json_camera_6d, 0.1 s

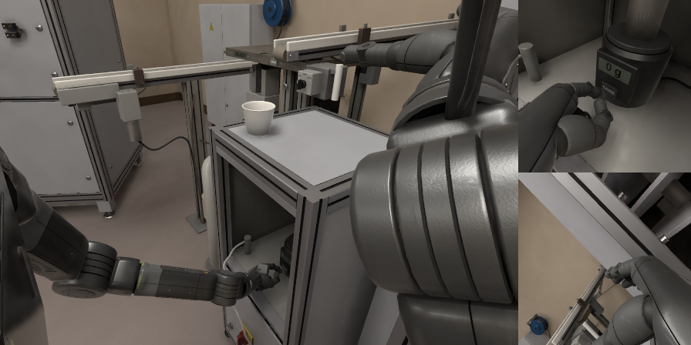R 147 -132 275, -18 -55 82, 95 -31 0, 96, tips 15 -12 123, 21 106 124, 4 106 125, -13 107 122, -28 104 102. L 55 351 853, 64 67 37, -1 50 -87, 0, tips 33 -78 94, 28 -109 121, 5 -40 64, -10 -38 59, -22 -38 55. Camera 760, 2 -87 -50
{"right": {"position": [0.147, -0.132, 0.275], "rotation": [-0.252, -0.776, -0.578, 0.951, -0.308, 0.000], "gripper": 0.096, "thumb": [0.015, -0.012, 0.123], "index": [0.021, 0.106, 0.124], "middle": [0.004, 0.106, 0.125], "ring": [-0.013, 0.107, 0.122], "little": [-0.028, 0.104, 0.102]}, "left": {"position": [0.055, 0.351, 0.853], "rotation": [0.766, -0.552, -0.330, -0.015, 0.498, -0.867], "gripper": 0.000, "thumb": [0.033, -0.078, 0.094], "index": [0.028, -0.109, 0.121], "middle": [0.005, -0.040, 0.064], "ring": [-0.010, -0.038, 0.059], "little": [-0.022, -0.038, 0.055]}}

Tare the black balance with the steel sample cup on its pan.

{"right": {"position": [0.147, -0.132, 0.275], "rotation": [-0.252, -0.775, -0.579, 0.951, -0.309, -0.001], "gripper": 0.096, "thumb": [0.015, -0.012, 0.123], "index": [0.021, 0.106, 0.124], "middle": [0.004, 0.106, 0.125], "ring": [-0.013, 0.107, 0.122], "little": [-0.028, 0.104, 0.102]}, "left": {"position": [0.054, 0.351, 0.853], "rotation": [0.766, -0.552, -0.330, -0.014, 0.498, -0.867], "gripper": 0.000, "thumb": [0.033, -0.078, 0.094], "index": [0.028, -0.109, 0.121], "middle": [0.005, -0.040, 0.064], "ring": [-0.010, -0.038, 0.059], "little": [-0.022, -0.038, 0.055]}}
